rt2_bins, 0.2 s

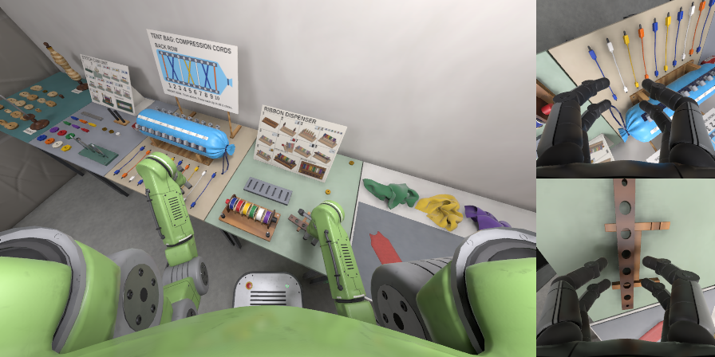R 323 -196 63, 11 -8 -99, 80 -59 14, 47, tips 18 -32 147, 18 32 147, -18 32 147, -18 -32 146. L 485 366 199, 40 25 -88, 58 67 45, 44, tips 18 30 147, 18 -30 147, -18 -30 147, -18 30 147. Base. Head 0 57. Camera 101 1 818, 54 0 -84, 0 -100 0

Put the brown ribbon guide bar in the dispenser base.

0 128 128 127 128 128 128 158 128 128 128 128 128 128 128 128 128 128 128 128 128 128 128 128 128 128 166 128 128 128 128 128 128 128 128 128 128 128 128 128 128 128 128 128
